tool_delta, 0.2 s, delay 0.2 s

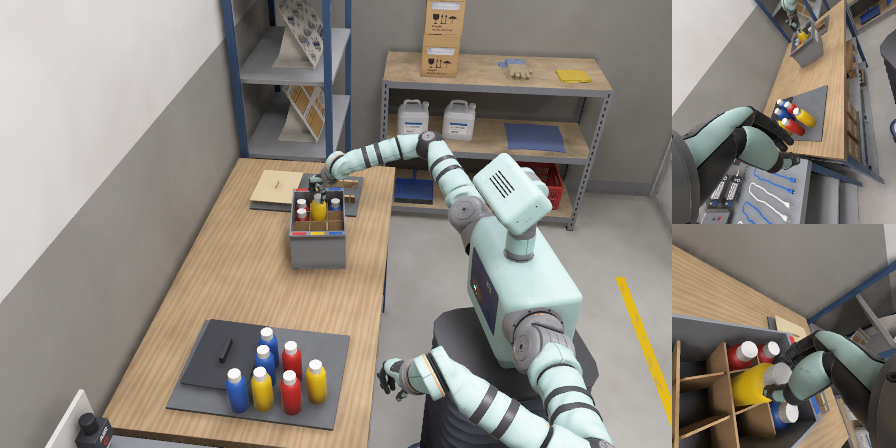R -76 1113 1643, -1 100 5, -65 -5 76, 25, tips 13 16 104, 18 53 105, 3 54 105. L 108 966 730, -5 100 3, 60 6 -80, 12, tips 12 -27 105, 17 -52 105, 4 -51 106. Base. Camera 1307, -1 60 80, 100 1 0

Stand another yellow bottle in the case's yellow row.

R500503552505500500485t501516496i500489496m500496499 L501501500500500500499t500500500i500500500m500500500 B500500500
